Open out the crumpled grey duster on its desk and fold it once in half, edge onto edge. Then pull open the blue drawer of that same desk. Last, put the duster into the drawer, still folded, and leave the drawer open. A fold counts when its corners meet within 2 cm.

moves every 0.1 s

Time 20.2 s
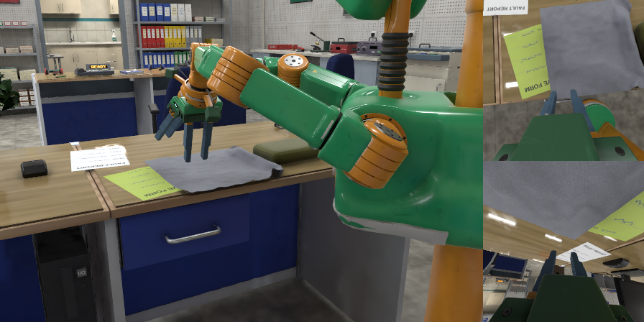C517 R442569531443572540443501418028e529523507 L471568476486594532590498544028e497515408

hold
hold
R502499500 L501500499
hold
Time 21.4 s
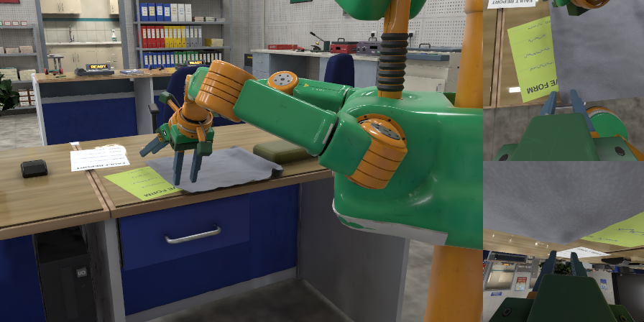C517 R433581530432556548442500418028e524533504 L467581475480590539589500545028e493520402

R499517499 L502518498
R502510499e499512500 L501510499
R502504499501500500500 L501504499
hold
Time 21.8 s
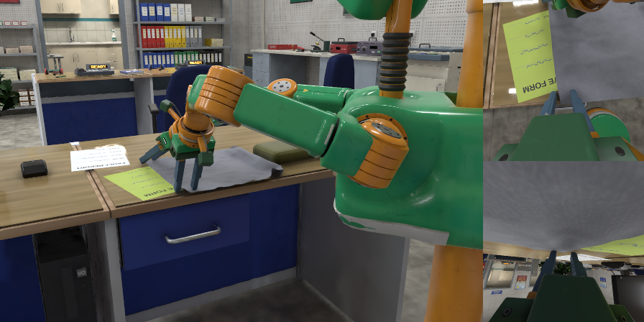C517 R432584530432555548442500418028e523537503 L467585475480590540589500545028e492522402

hold
R502501500500500500496 L501502500499500500496
R502501500500500500484 L501501500499500500484
R502501501 L502501500
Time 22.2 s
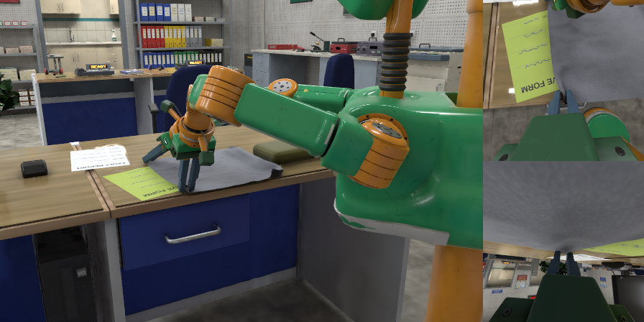C517 R433584530432555548442500418012e523537503 L467585475480590539589500545012e493522402

R502501502499500500495 L503501500500500500495
R503500502 L503501501
R503500501500500500495
R502501501 L503501501
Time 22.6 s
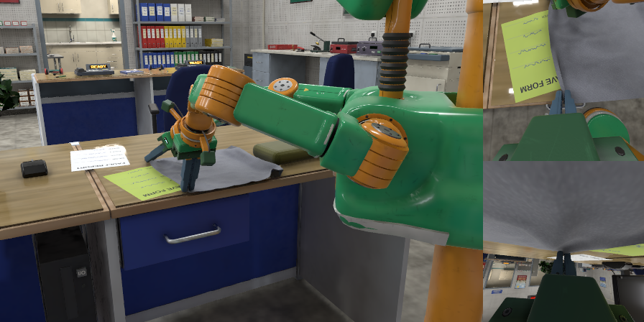C517 R433584530432555548443500418002e524537504 L468585475480590540589500545005e493521402

R502501502
hold
hold
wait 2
R500495498 L498496498
